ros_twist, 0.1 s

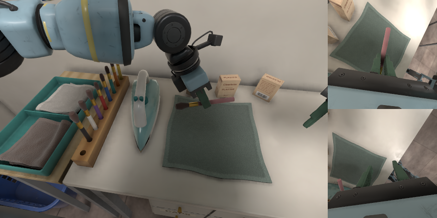R 420 -285 1011, 0 0 -100, -79 -62 0, 56. L 517 -53 968, 0 -49 -87, -93 -31 18, 11. Base. Head 9 49. Camera 201 12 1280, 65 10 -75, 15 -99 0

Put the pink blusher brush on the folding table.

right_twist: {linear: {x: 0.000, y: 0.000, z: 0.000}, angular: {x: 0.00, y: 0.00, z: 0.00}}
right_gripper: {position: 0.056}
left_twist: {linear: {x: 0.016, y: -0.039, z: -0.102}, angular: {x: 0.03, y: -0.21, z: -0.39}}
left_gripper: {position: 0.007}
cmd_vel: {linear: {x: 0.000, y: 0.000}, angular: {z: 0.00}}
head: {pan: 0.00, tilt: 0.00}
